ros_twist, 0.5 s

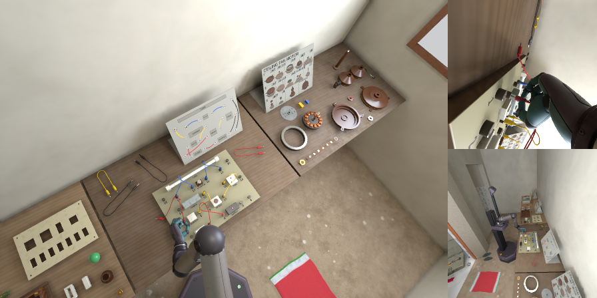R 532 40 57, 59 -67 -44, 76 65 2, 0, tips 17 35 106, 19 56 108, 6 45 62, -10 43 56, -22 42 51. Base. Camera 355 14 1323, 35 -20 -91, -31 -95 9

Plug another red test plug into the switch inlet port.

twist: {linear: {x: -0.001, y: 0.000, z: -0.006}, angular: {x: 0.00, y: 0.00, z: 0.00}}
gripper: {position: 0.000}
thumb: {thumb_x: 0.002, thumb_y: 0.011, thumb_z: -0.008}
index: {index_x: 0.002, index_y: -0.011, index_z: -0.009}
middle: {middle_x: 0.000, middle_y: 0.000, middle_z: 0.000}
ring: {ring_x: 0.000, ring_y: 0.000, ring_z: 0.000}
little: {little_x: 0.000, little_y: 0.000, little_z: 0.000}
cmd_vel: {linear: {x: 0.000, y: 0.000}, angular: {z: 0.000}}
